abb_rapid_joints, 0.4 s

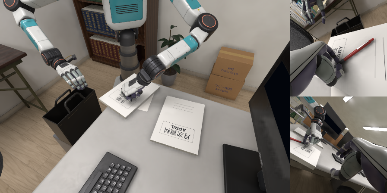R joints -59 61 17 125 39 18 7, 343 -292 795, 58 32 -75, 65 36 67, 45, tips 15 18 122, 21 77 123, 4 78 123, -13 78 120, -28 80 107. L joints 65 21 -88 90 88 -53 -47, 418 -90 714, 0 0 -100, 29 96 0, 0, tips 18 -37 104, 19 -56 103, 7 -33 70, -7 -29 64, -17 -31 57. Torso joints 340. Camera 947 -185 1273, -67 21 -71, 31 95 -2
T_ROB_R: MoveAbsJ [-58.8,61.3,17.5,125.0,39.3,18.3,6.5], vmax, fine, tool0;
T_ROB_R: g_MoveTo 44.6;
T_ROB_R: Set_thumb [14.8,18.0,121.7];
T_ROB_R: Set_index [20.9,77.3,122.9];
T_ROB_R: Set_middle [4.0,77.8,122.7];
T_ROB_R: Set_ring [-12.5,78.0,119.6];
T_ROB_R: Set_little [-28.0,79.8,106.8];
T_ROB_L: MoveAbsJ [65.0,21.0,-88.0,90.0,87.6,-53.0,-46.5], vmax, fine, tool0;
T_ROB_L: g_MoveTo 0.0;
T_ROB_L: Set_thumb [17.6,-37.4,104.2];
T_ROB_L: Set_index [19.3,-55.7,103.3];
T_ROB_L: Set_middle [6.6,-32.6,70.2];
T_ROB_L: Set_ring [-7.4,-29.0,64.3];
T_ROB_L: Set_little [-17.4,-31.2,56.9];
Set_torso [339.9];

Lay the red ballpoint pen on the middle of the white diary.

T_ROB_R: MoveAbsJ [-59.2,61.2,17.7,125.1,39.1,18.5,6.5], vmax, fine, tool0;
T_ROB_R: Set_thumb [14.7,17.9,121.6];
T_ROB_R: Set_index [20.9,77.5,122.9];
T_ROB_R: Set_middle [4.0,78.0,122.7];
T_ROB_R: Set_ring [-12.5,77.8,119.6];
T_ROB_R: Set_little [-27.9,79.8,107.1];
T_ROB_L: MoveAbsJ [64.9,21.2,-88.1,90.5,87.2,-52.8,-46.2], vmax, fine, tool0;
T_ROB_L: Set_thumb [17.6,-34.9,103.8];
T_ROB_L: Set_index [19.2,-57.5,103.2];
T_ROB_L: Set_middle [6.6,-32.5,70.0];
T_ROB_L: Set_ring [-7.4,-29.0,64.0];
T_ROB_L: Set_little [-17.3,-30.2,56.8];
